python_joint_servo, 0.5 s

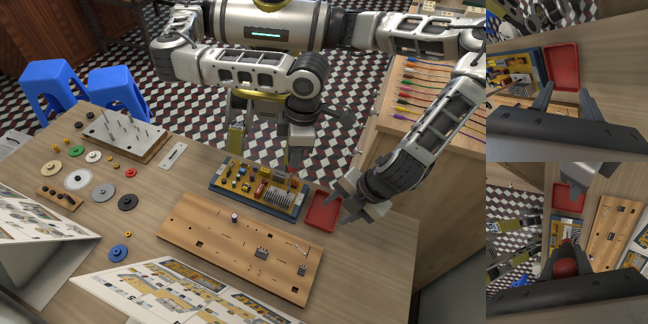R joints 99 -9 -84 70 -83 97 -20, 403 124 177, 0 0 -100, 98 17 0, 29. L joints -62 130 39 96 130 -56 -11, 442 246 51, -7 -33 -94, 52 79 -32, 50. Torso joints 365. Base. Camera 838 124 673, -61 -17 -77, -24 97 -2
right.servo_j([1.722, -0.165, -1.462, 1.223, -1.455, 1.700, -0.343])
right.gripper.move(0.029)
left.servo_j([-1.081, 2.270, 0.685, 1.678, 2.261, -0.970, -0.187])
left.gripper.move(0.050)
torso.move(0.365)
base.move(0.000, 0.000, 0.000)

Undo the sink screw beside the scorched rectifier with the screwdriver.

right.servo_j([1.748, -0.164, -1.488, 1.223, -1.421, 1.677, 0.754])
right.gripper.move(0.000)
left.servo_j([-1.078, 2.270, 0.685, 1.679, 2.261, -0.972, -0.186])
torso.move(0.364)
